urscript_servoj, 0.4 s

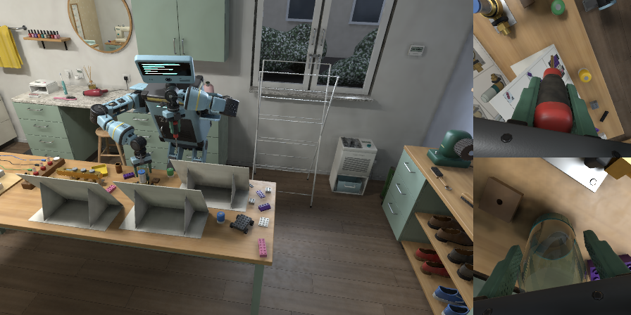R joints 114 21 -114 104 -94 67 -145, 436 -70 49, 0 0 -100, 74 -67 0, 74. L joints 135 39 -84 110 114 -103 -50, 411 157 362, 0 0 -100, -82 58 0, 29. Torso joints 443. Base. Camera 1727 797 1057, -84 -18 -52, -23 97 3
servoj([1.9965, 0.3691, -1.9877, 1.8097, -1.6320, 1.1722, -2.5344]) # right
rq_move(83) # right
servoj([2.3633, 0.6725, -1.4638, 1.9158, 1.9952, -1.7927, -0.8798]) # left
rq_move(188) # left
set_torso([0.443])
set_base([0.000, 0.000, 0.0000])

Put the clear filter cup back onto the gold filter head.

servoj([1.9947, 0.3693, -1.9891, 1.8094, -1.6348, 1.1699, -2.5331]) # right
rq_move(107) # right
rq_move(255) # left
